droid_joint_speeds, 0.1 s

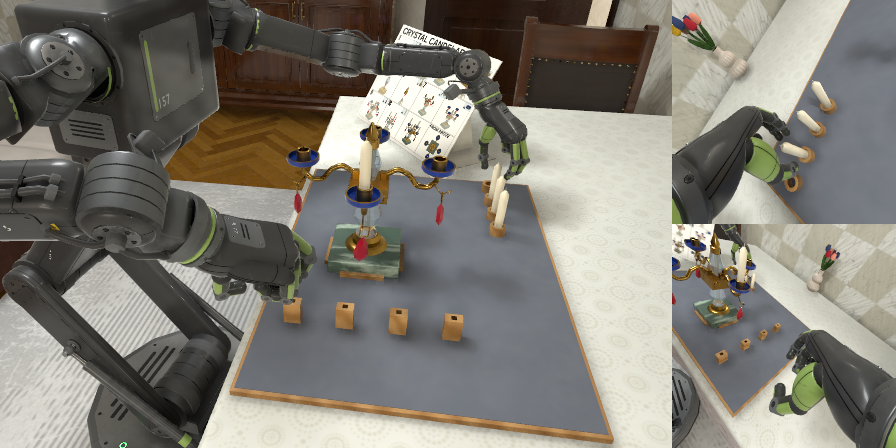R joints 38 90 -37 108 118 -56 -20, 410 -344 217, -8 26 -96, 83 56 9, 26, tips 16 18 106, 16 75 107, 6 43 74, -10 40 66, -22 39 60. L joints 64 38 -54 56 73 -59 -18, 660 307 101, 0 0 -100, -90 44 0, 42, tips 15 -18 124, 24 -75 126, 6 -75 125, -10 -40 66, -21 -39 59. Torso joints 398. Base. Camera 624 -777 616, -24 80 -54, 95 30 1

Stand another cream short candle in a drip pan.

[0.00, 0.00, 0.00, 0.00, 0.00, 0.00, 0.00, 0.73, 0.000, 0.000, 0.000, 0.000, 0.000, 0.000, 0.000, 0.000, 0.000, 0.000, 0.000, 0.000, 0.000, 0.000, 0.000, -0.03, -0.05, 0.01, -0.11, 0.01, 0.06, -0.08, 0.56, 0.000, 0.000, 0.000, 0.000, 0.000, 0.000, 0.000, 0.000, 0.000, 0.000, 0.000, 0.000, 0.000, 0.000, 0.000, 0.000, 0.000, 0.000, 0.00]
